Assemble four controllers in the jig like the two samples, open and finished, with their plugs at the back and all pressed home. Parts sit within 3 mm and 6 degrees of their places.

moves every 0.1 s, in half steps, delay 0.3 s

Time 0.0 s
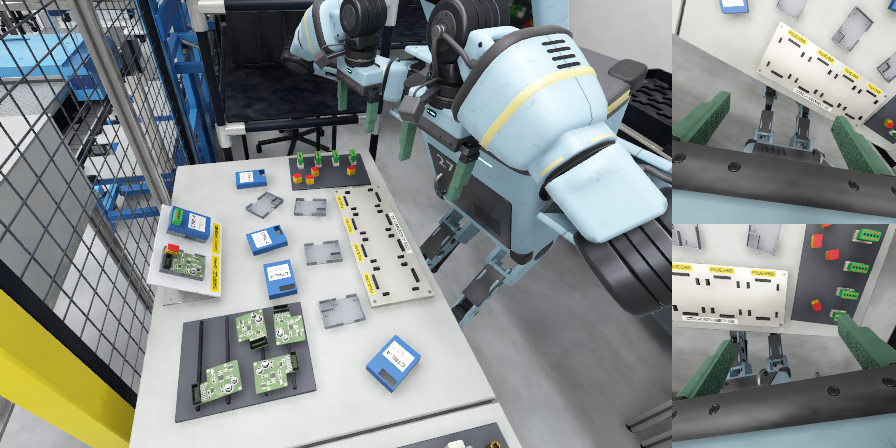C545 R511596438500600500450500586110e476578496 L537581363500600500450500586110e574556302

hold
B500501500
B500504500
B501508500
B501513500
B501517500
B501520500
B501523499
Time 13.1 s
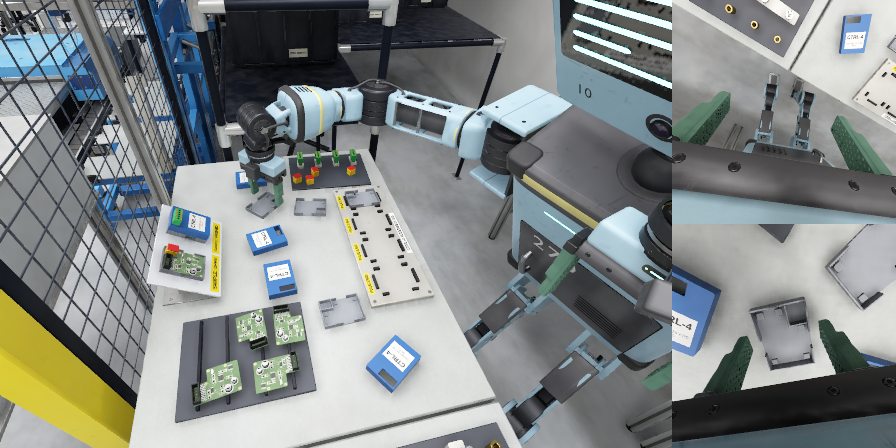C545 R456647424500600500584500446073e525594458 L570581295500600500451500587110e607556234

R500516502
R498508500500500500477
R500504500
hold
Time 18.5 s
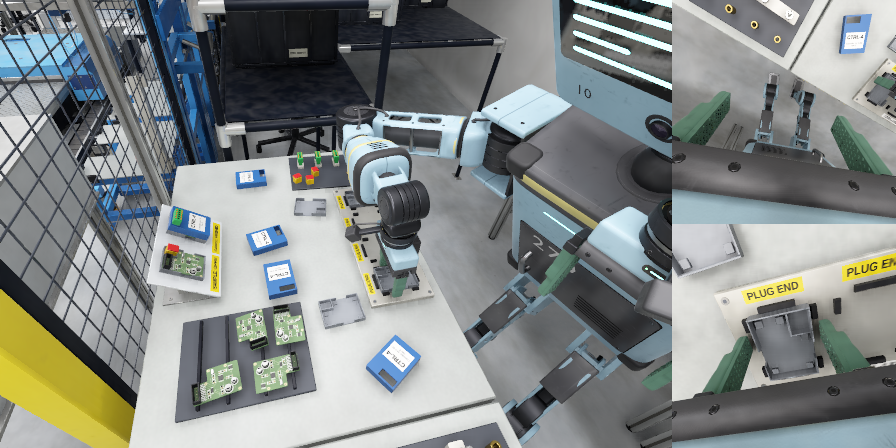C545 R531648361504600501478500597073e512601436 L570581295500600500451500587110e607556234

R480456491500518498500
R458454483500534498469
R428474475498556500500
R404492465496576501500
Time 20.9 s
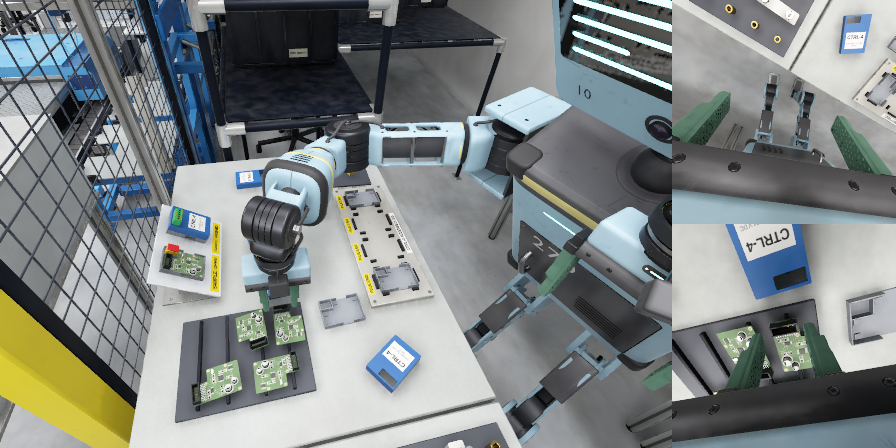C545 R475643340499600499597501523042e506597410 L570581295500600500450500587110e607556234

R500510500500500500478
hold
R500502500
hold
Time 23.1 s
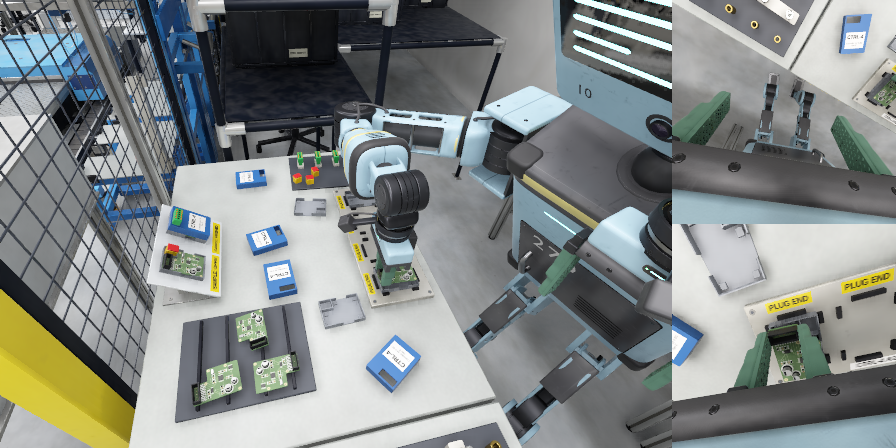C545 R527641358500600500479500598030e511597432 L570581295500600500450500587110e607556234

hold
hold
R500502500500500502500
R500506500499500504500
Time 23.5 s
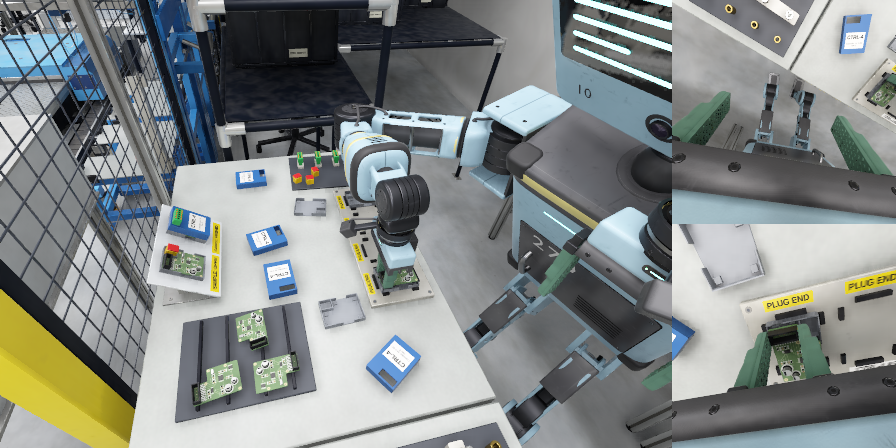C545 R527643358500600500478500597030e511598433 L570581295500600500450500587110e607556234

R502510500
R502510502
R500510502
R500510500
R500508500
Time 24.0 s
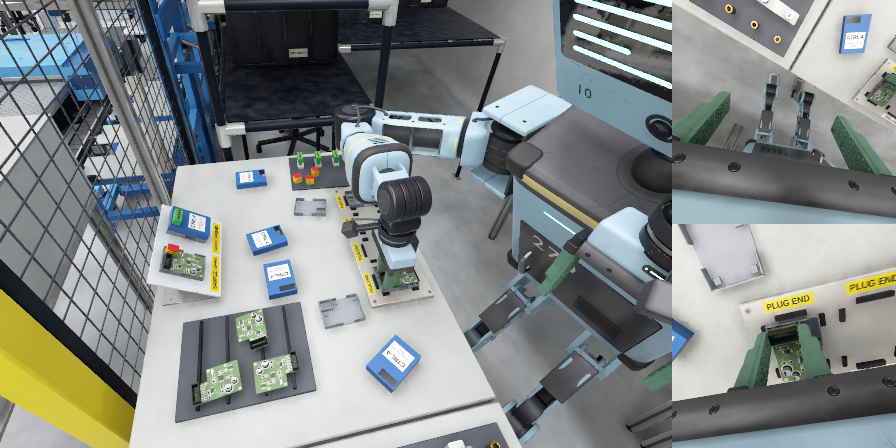C545 R527644358498600499478500598030e511599433 L570581295500600500451500587110e607556234

R500506500
hold
hold
R500500500500500500500
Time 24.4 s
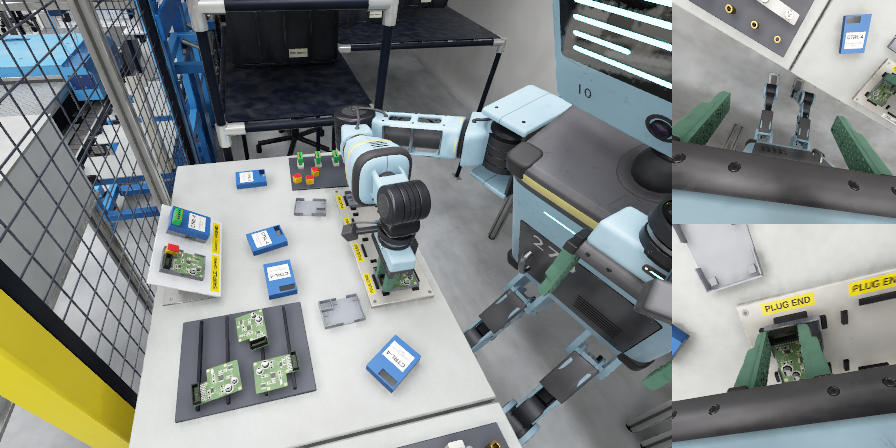C545 R527646358499600500478500597030e511600433 L570581295500600500451500587110e607556234

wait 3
R500500500500500500514
R500500500500500500513
hold
hold
R500496500
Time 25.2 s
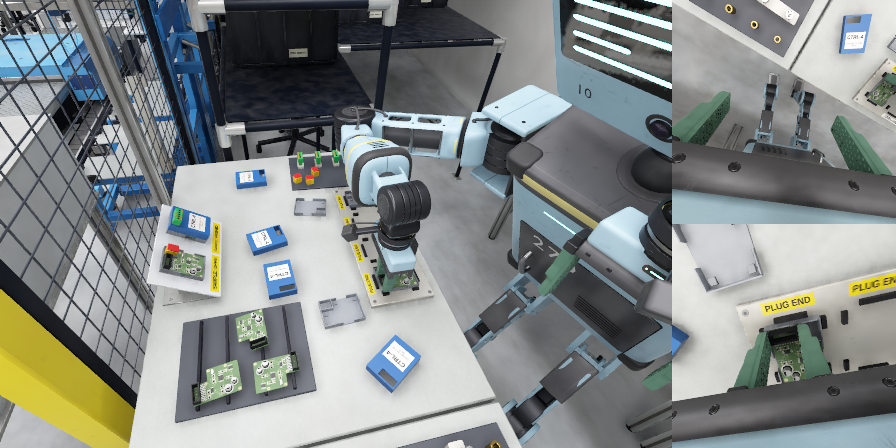C545 R527646358499600500478500597037e511600433 L570581295500600500450500587110e607556234

R498486498
R490472492
R475454474
R455452455500498500500
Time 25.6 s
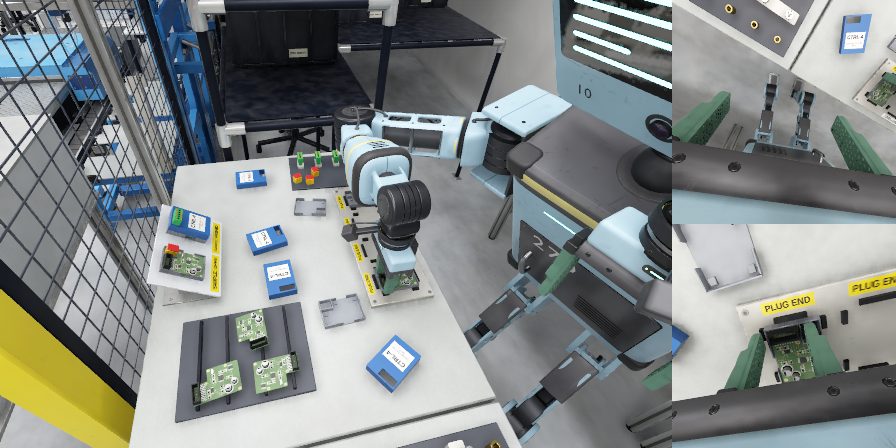C545 R527645358499600500478500597043e511599433 L570581295500600500451500587110e607556234

R438472438
R426492430500498500500
R421500427500498500500
R421504427500496500500e489494431
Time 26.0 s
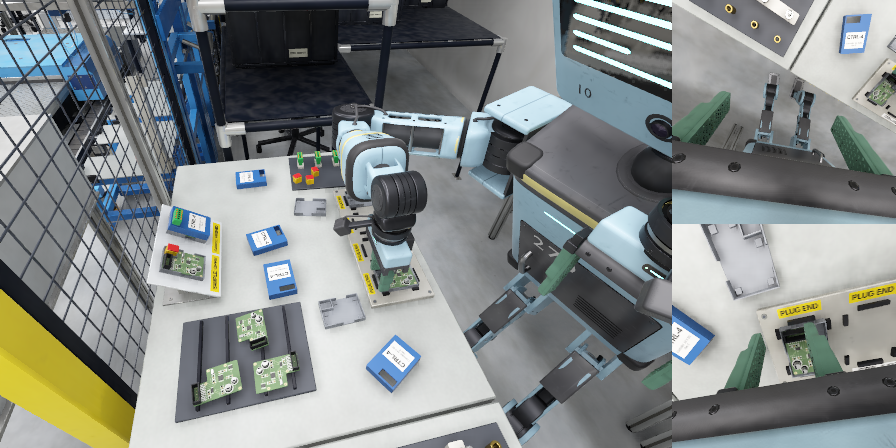C545 R520636351499600500477500597043e508596424 L570581296500600500451500587110e607556234

R421510425500496500500e493494428
R421516425
R421520425500498500500
R428524430498496500500
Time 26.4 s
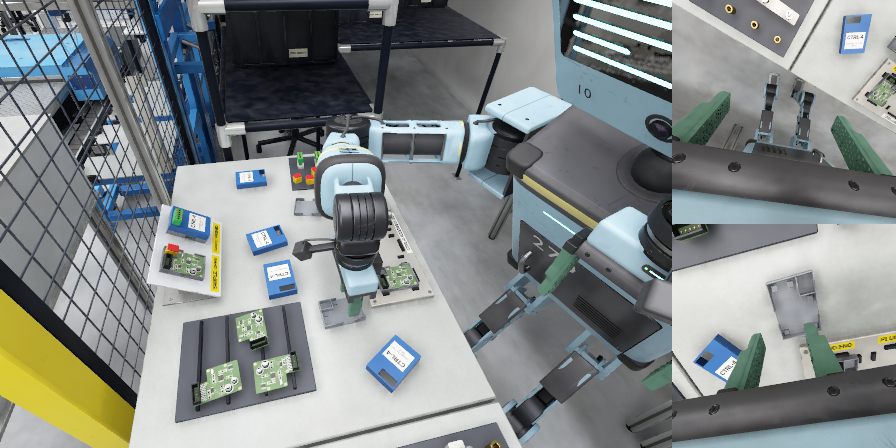C545 R504637335500600500475500597043e506595408 L570581295500600500451500587110e607556234

R440522442
R456518459
R476512480
R491506494500500502500
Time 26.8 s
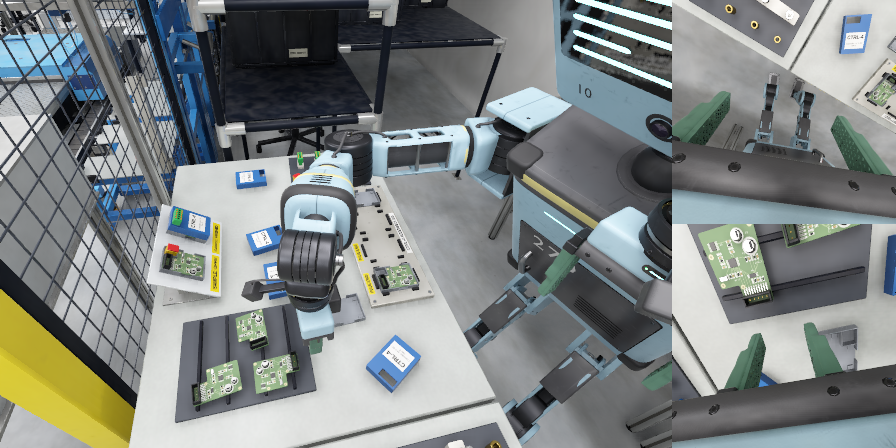C545 R488641319501600500473500596043e507596391 L570581295500600500450500587110e607556234

hold
hold
R500508500
R498514500500502500500
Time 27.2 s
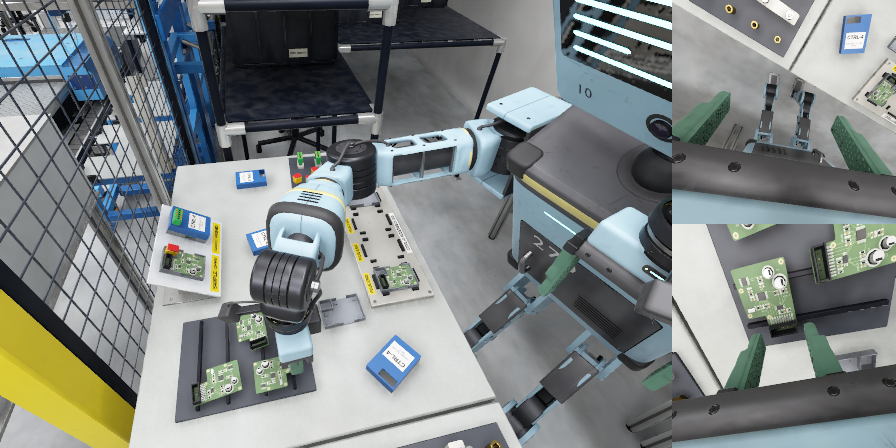C545 R484643315500600500473500596043e508596387 L570581296500600500451500587110e607556234

R498518500500504500500
R500518498
R500514500
R500508500500500500477
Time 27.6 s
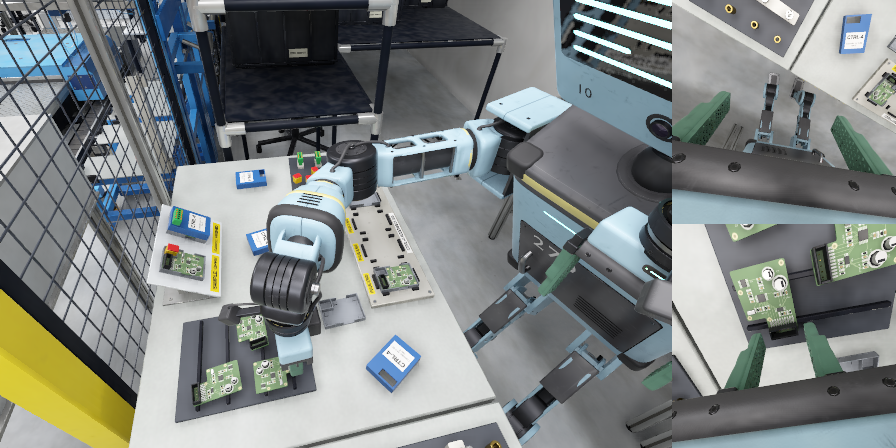C545 R484645315500600500474500596043e508597388 L570581295500600500451500587110e607556234

hold
hold
hold
R500498500
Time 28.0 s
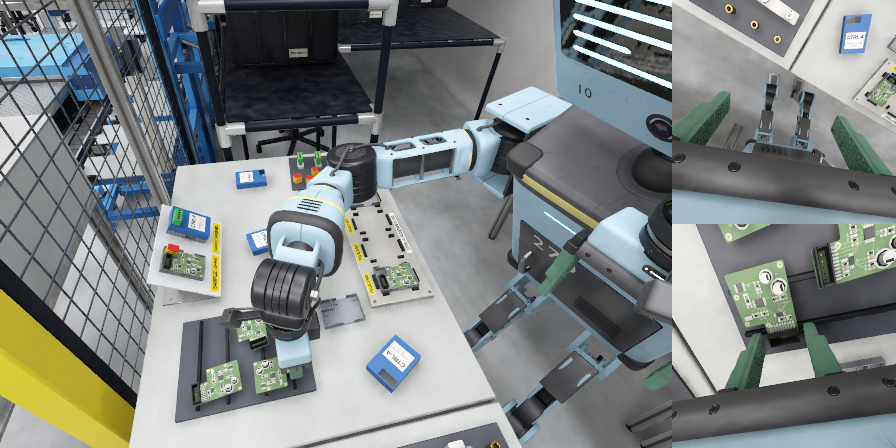C545 R484647315500600500474500597031e508598388 L570581295500600500450500587110e607556234

R500488500
R500472502
R502458512500510502500
R507454529500526500500
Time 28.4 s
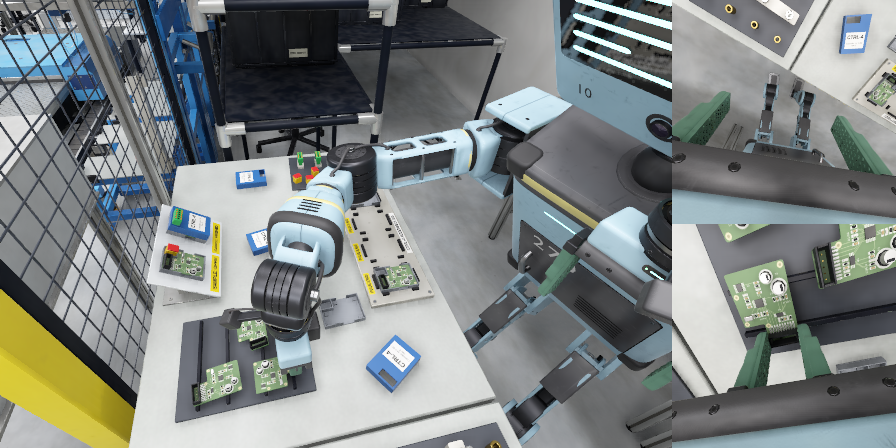C545 R484646315500600500474500597030e508597388 L570581295500600500450500587110e607556234

R518468564500554500500
R528488597500580500500
R532500616500594498500
R532502620500600498500
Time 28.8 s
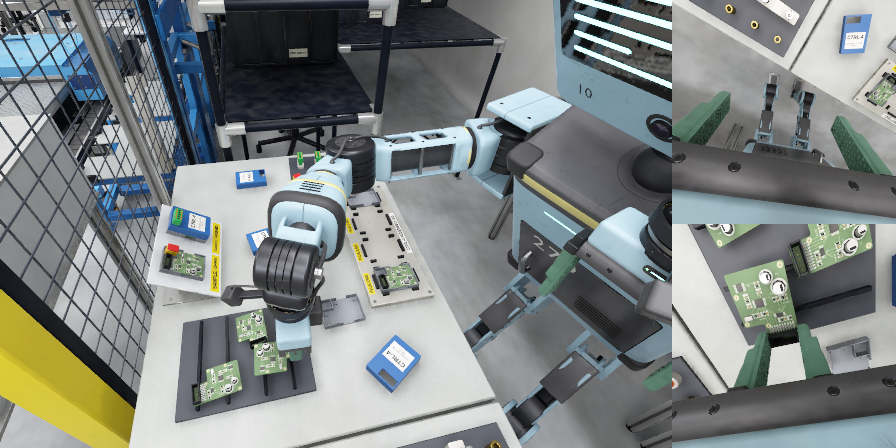C545 R486638322499600500495500600030e507594395 L570581295500600500450500587110e607556234

R534502618500600498500
R534502618500600498500
R534502620502602498500e535492615
R534502620502602498500
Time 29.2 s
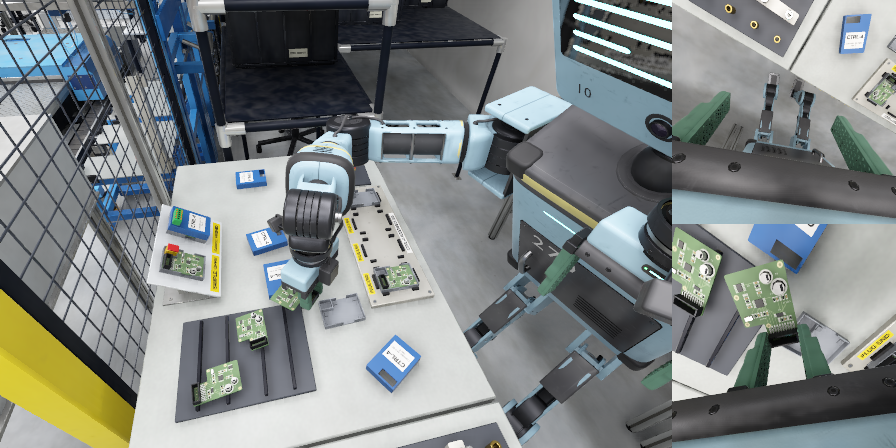C545 R492638347499600499563501578030e508597422 L570581296500600500451500587110e607556234

R534502620500602498500
R536502619500602498500
R536500619502600498500
R534500620502600498500
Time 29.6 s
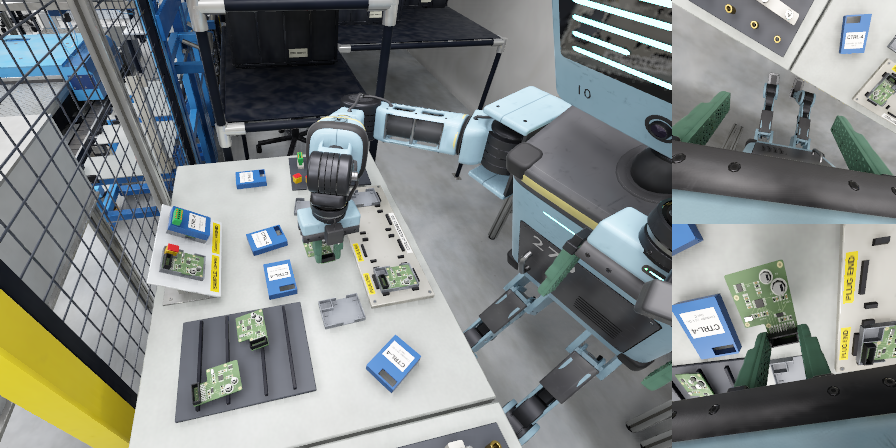C545 R499638373500600500599500513030e517595447 L570581295500600500451500587110e607556234

R534500620500602500500
R534500620500600500500
R532502616500598500500
R530508606500590498500e610470557
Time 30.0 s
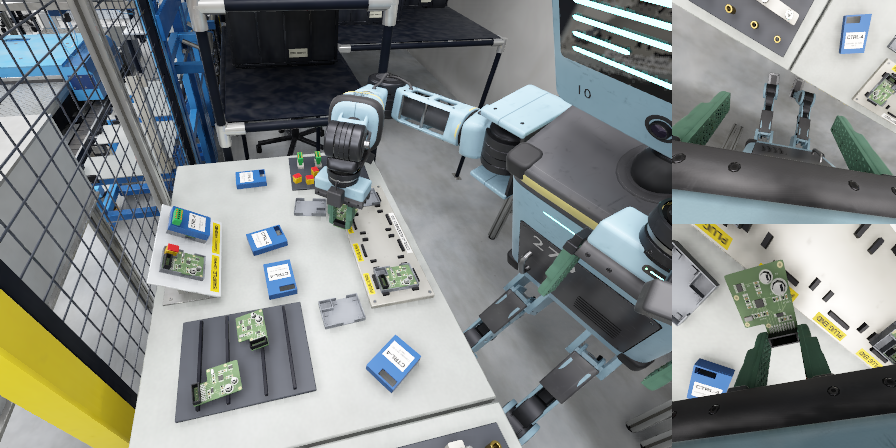C545 R506638399500600500581500441030e536591470 L570581295500600500450500587110e607556234

R522516577502564498500e580480536
R512522545502538500500e544492516
R506520519502516500500
R501514504500504500500
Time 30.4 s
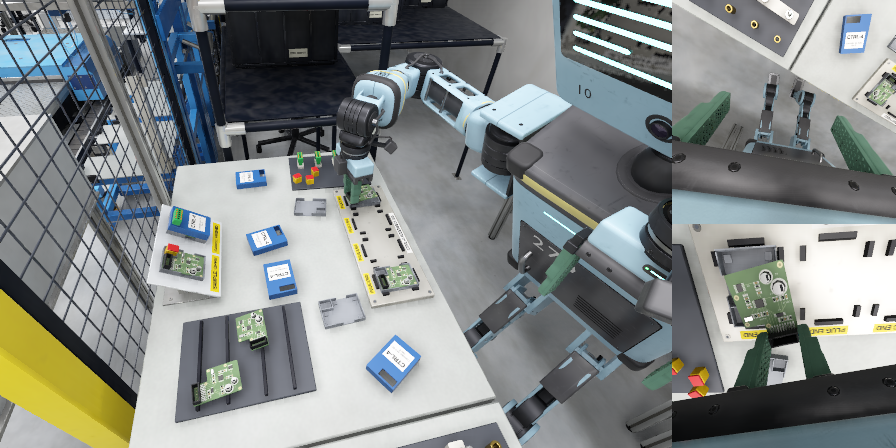C545 R512640421500600499529499404030e559585483 L570581296500600500451500587110e607556234

hold
hold
hold
R500502500501500504500
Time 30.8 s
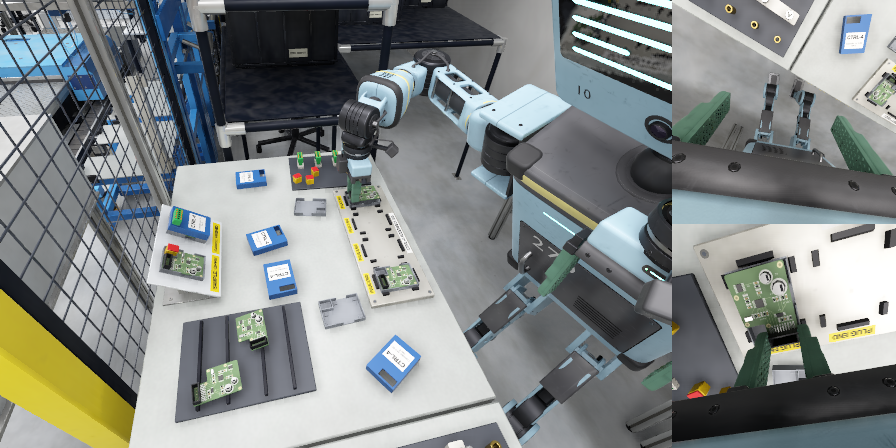C545 R513643424500600500522500402030e561584484 L570581295500600500450500587110e607556234

R500506500499500506500
R500510500
R500510500
R498510498
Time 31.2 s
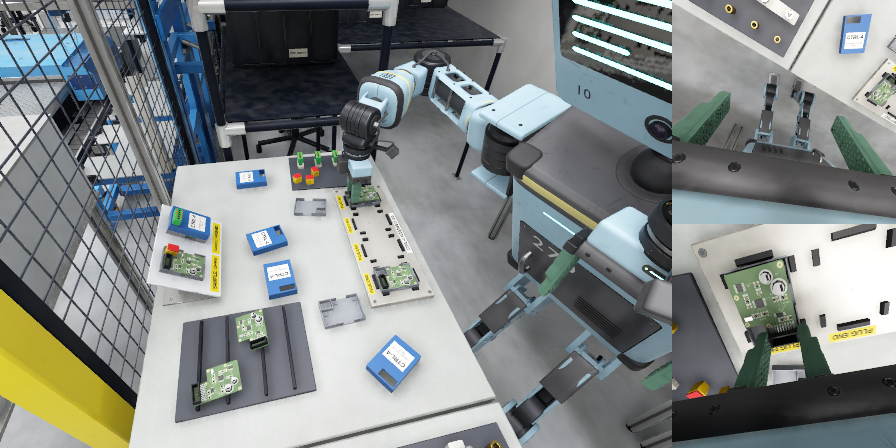C545 R512644424498600500522500403030e562584484 L570581295500600500451500587110e607556234

R498508500
R500506500
R500506500
hold
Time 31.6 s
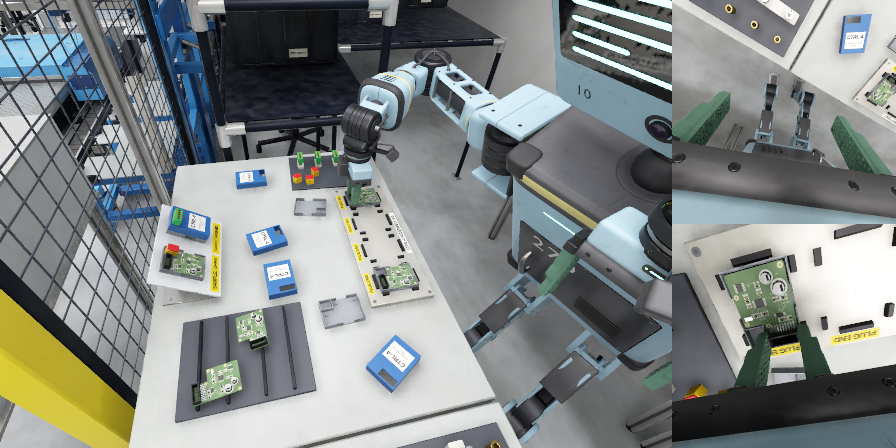C545 R512646424498600499522500403030e561584484 L570581295500600500451500587110e607556234

hold
R500500500500500500500
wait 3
R500500500500500500514
R500500500500500500513
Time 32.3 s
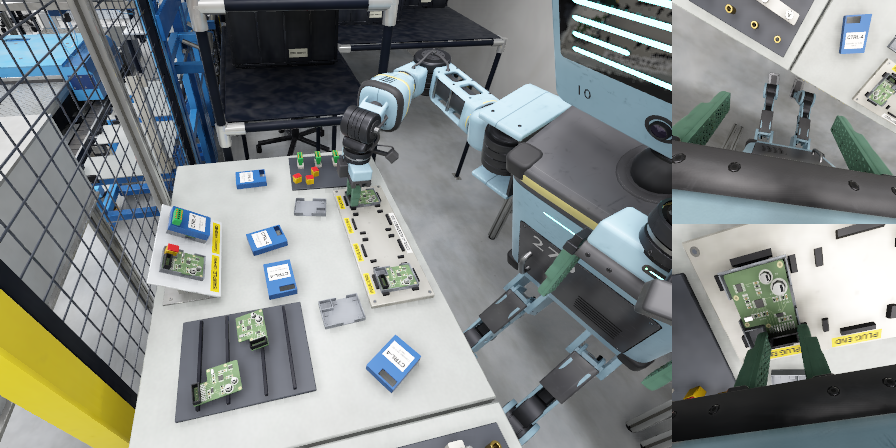C545 R512646424498600500522500403030e561584484 L570581295500600500451500587110e607556234

hold
hold
hold
R498492500
R498482500
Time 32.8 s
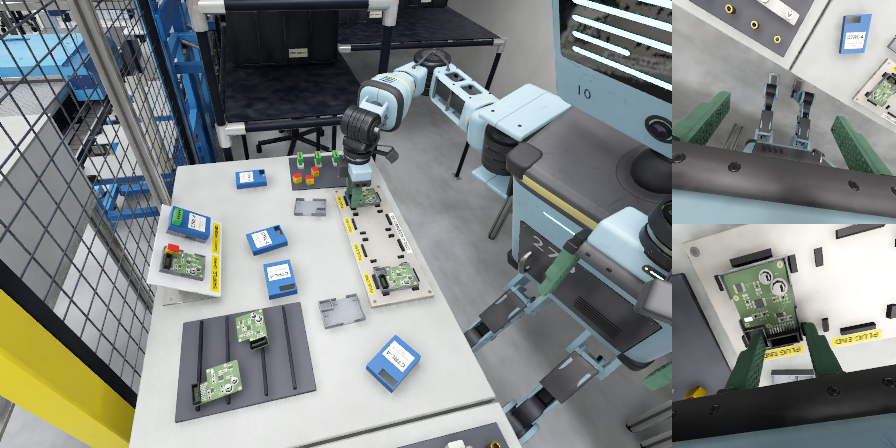C545 R512646424498600500522500403043e561584484 L570581295500600500450500587110e607556234

R490472510500498500500
R480466526500494500491
R464474547500490500500
R449490566500488500500
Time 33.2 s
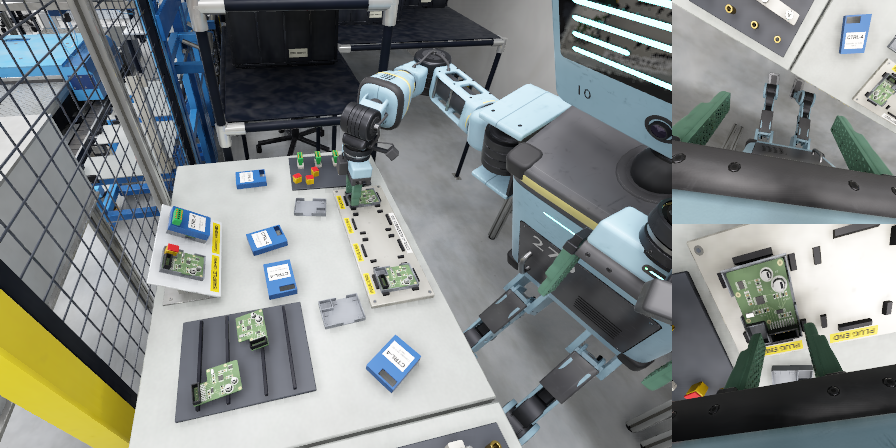C545 R511643424498600500523500403043e562584484 L570581295500600500450500587110e607556234

R439500578500486498500
R434504585502484498500e494506499
R436508583502484498500e483510495
R441512576502484500500e483508495
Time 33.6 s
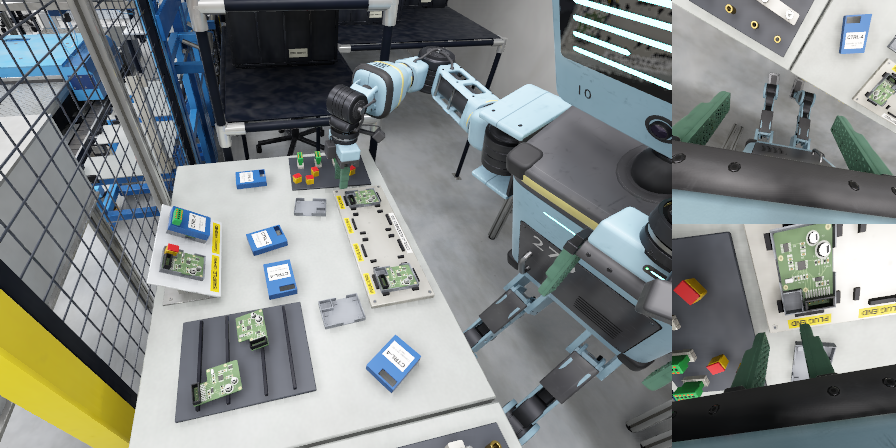C545 R501639437499600499531499405034e563583484 L570581295500600500451500587110e607556234

R454514559502488500500
R467512543502492500500
R482510524
hold
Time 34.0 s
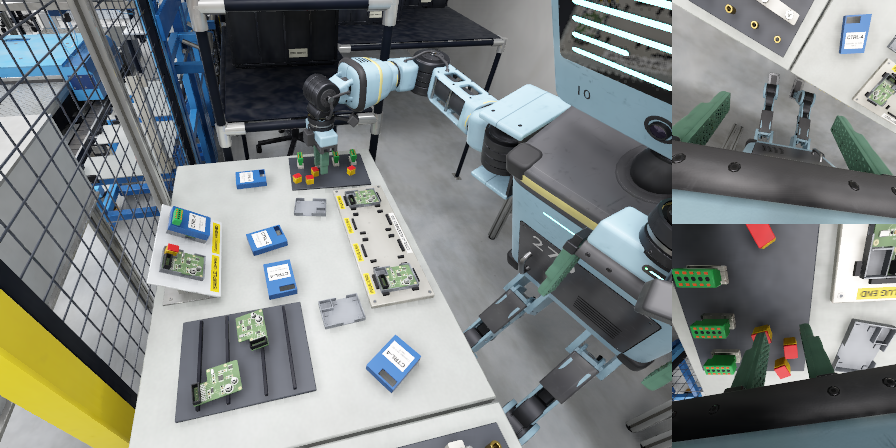C545 R488641453500600499541499409034e559584483 L570581296500600500451500587110e607556234

R498502500
hold
hold
R500508500
R500516500500498500500
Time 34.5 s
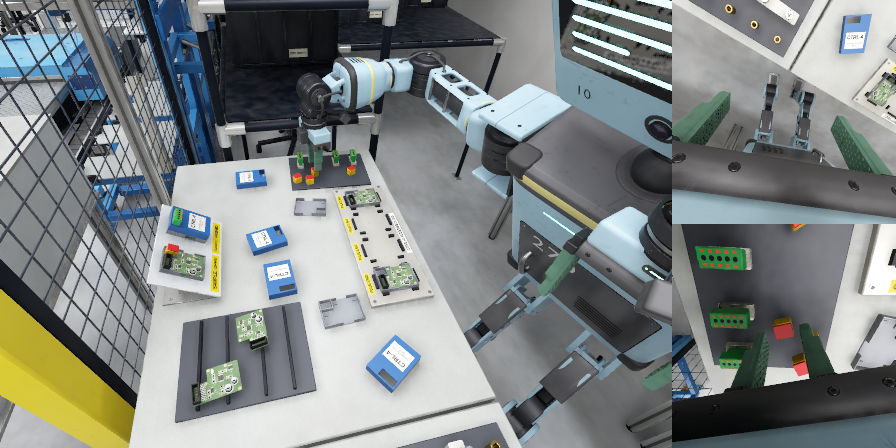C545 R486643456500600500543500410034e558585483 L570581295500600500451500587110e607556234

R500520500
R500520500
R500516500
R500510500500500500477
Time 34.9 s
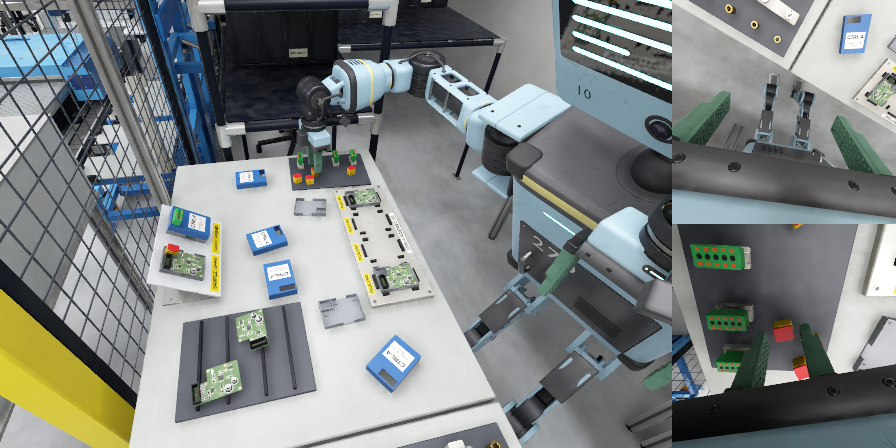C545 R486646456500600500544500410034e558585483 L570581295500600500450500587110e607556234

hold
R500502500
hold
R500500500
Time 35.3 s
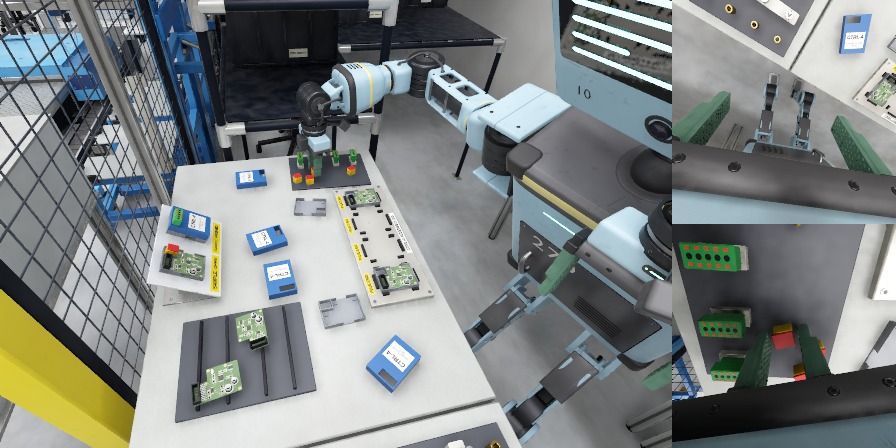C545 R486648456500600500544500410020e558585482 L570581295500600500451500587110e607556234

R500496500
R503488495500496500500
R515472483500476502500
R529460468500454500500
R546460453500430500500e526498509
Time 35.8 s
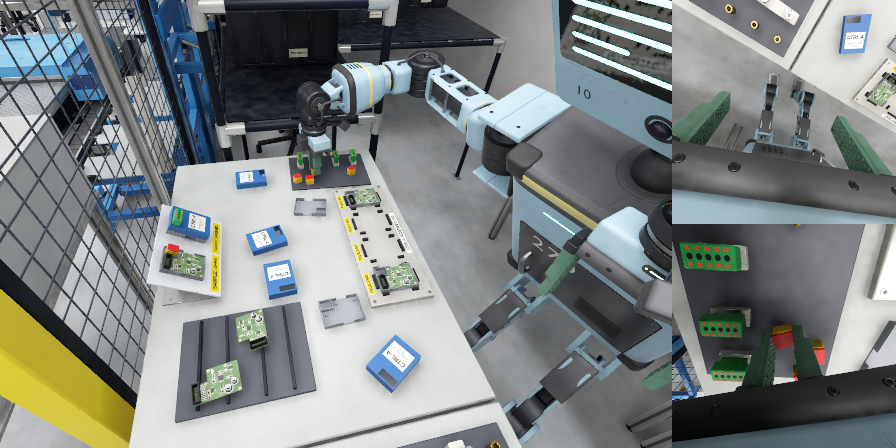C545 R486647456500600500545500411020e558585483 L570581296500600500451500587110e607556234

R560470440500412498500e524500508
R567482435500404498500e528496509
R567494433500402498500e520498507
R562500438500406498500
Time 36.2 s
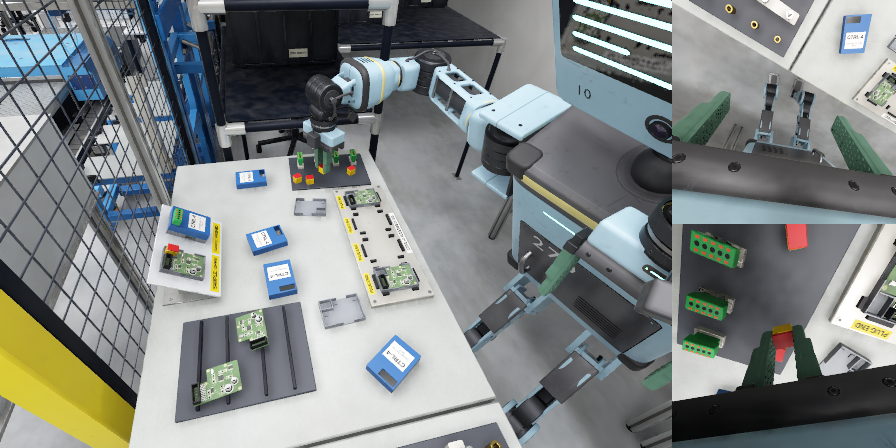C545 R495639447500600501582501443020e563584484 L570581295500600500451500587110e607556234

R553504446500416498500
R538512463500442498500
R521516480498470500500
R507514493498488500500
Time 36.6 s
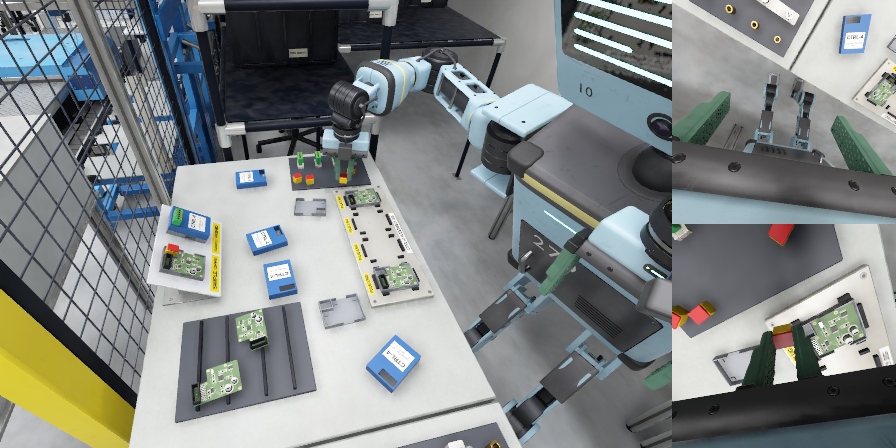C545 R509639433500600501600500508020e566583485 L570581295500600500451500587110e607556234

R502510498
hold
hold
hold
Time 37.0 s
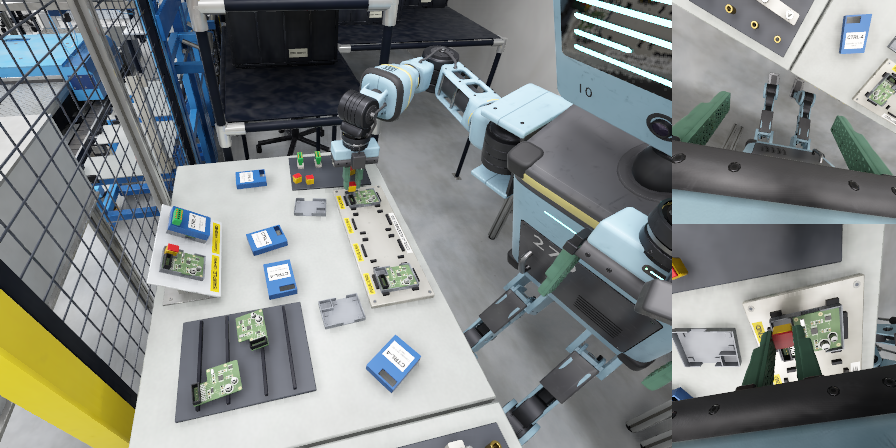C545 R512641431500600500597500523020e566583485 L570581296500600500451500587110e607556234

R500500498504500499500
R499502496506500501500
R499506496
R500510498
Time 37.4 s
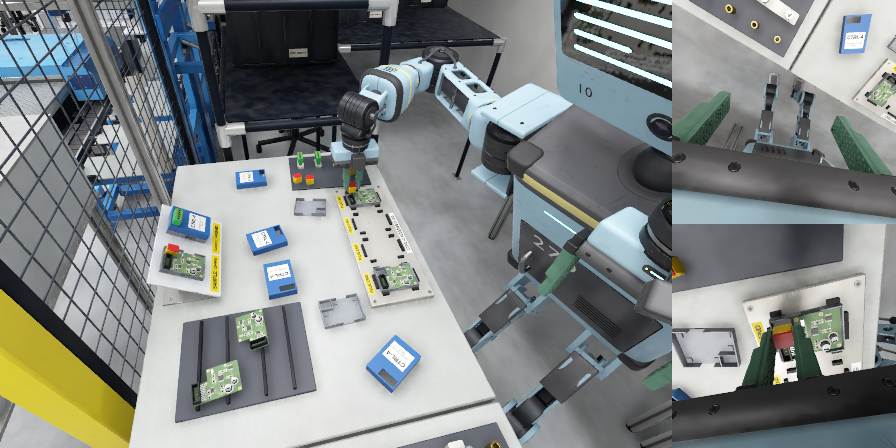C545 R512642431500600501597500522020e566583485 L570581296500600500451500587110e607556234

R500512500
R500514500
R500512500
R500514500
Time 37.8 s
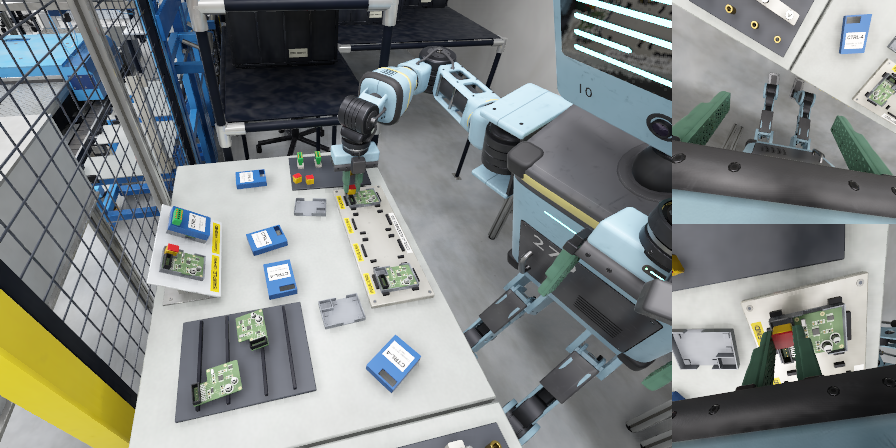C545 R512644430499600503597500522020e564583485 L570581295500600500451500587110e607556234

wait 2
R500508500
R500500500
R500492500
R500484500
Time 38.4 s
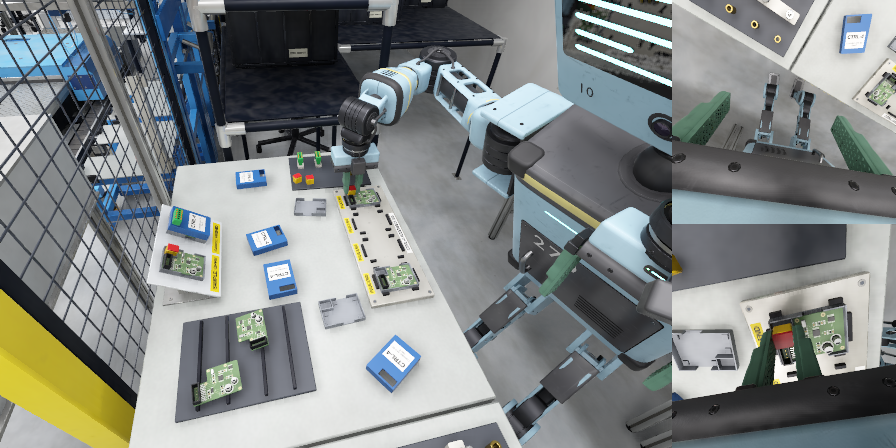C545 R512644430499600503597500522020e564583485 L570581295500600500451500587110e607556234

R500484500
R500492500
R498496500
hold
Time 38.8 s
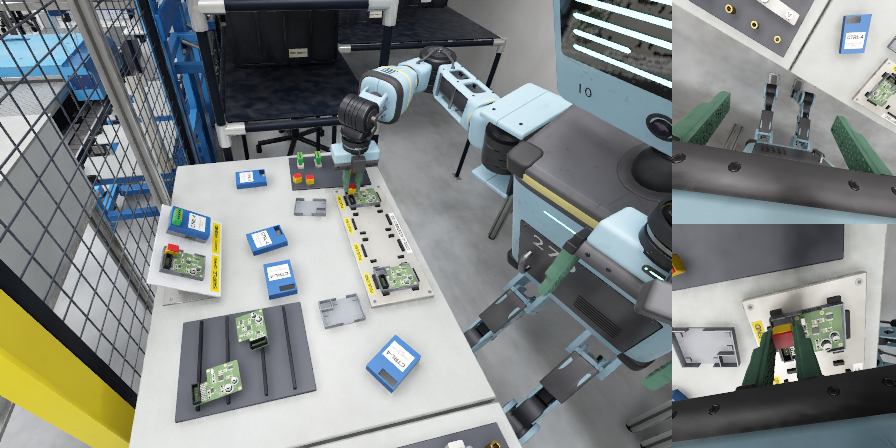C545 R512641430499600503597500522020e565583485 L570581295500600500450500587110e607556234

R500500500
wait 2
R500504500
R500508502502500502500
R500510502e500508500
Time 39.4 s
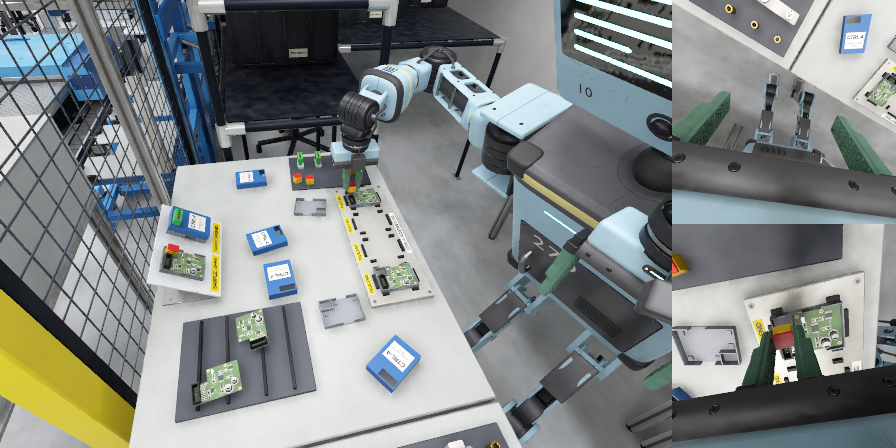C545 R512641430499600503597500522020e565583485 L570581295500600500451500587110e607556234

R500510500
R500512498
R500514500
R500512500
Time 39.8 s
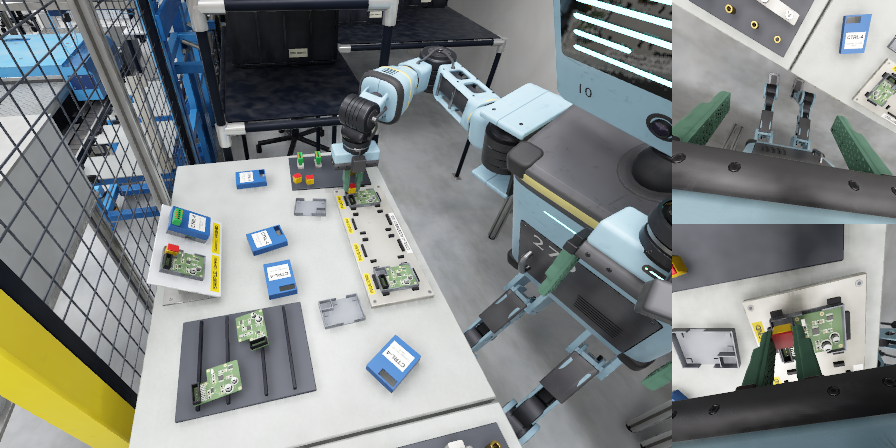C545 R512643430499600504597501522020e565584485 L570581295500600500450500587110e607556234

R500508498
R502504498
hold
hold
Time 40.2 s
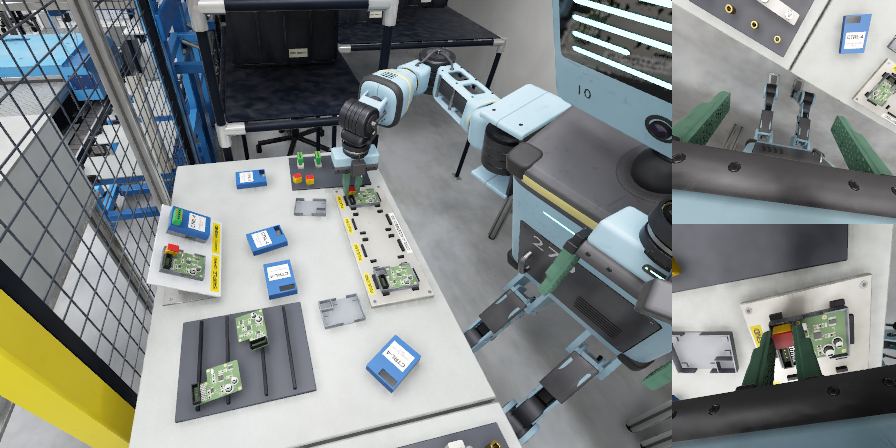C545 R512645430498600504597501522020e564583485 L570581296500600500451500587110e607556234

R502500498498500500515
R502500498498500500513
R500500500
hold
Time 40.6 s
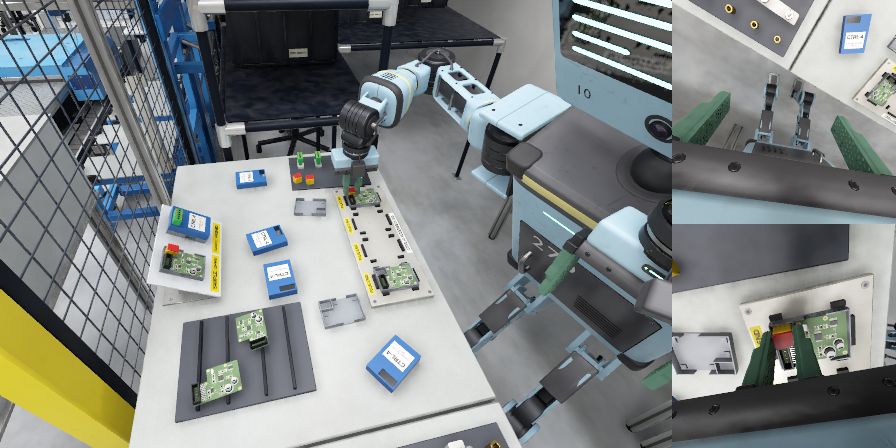C545 R512645430498600504597501522027e564583485 L570581296500600500451500587110e607556234

hold
R500488500
R500476500
R492466503500504500500
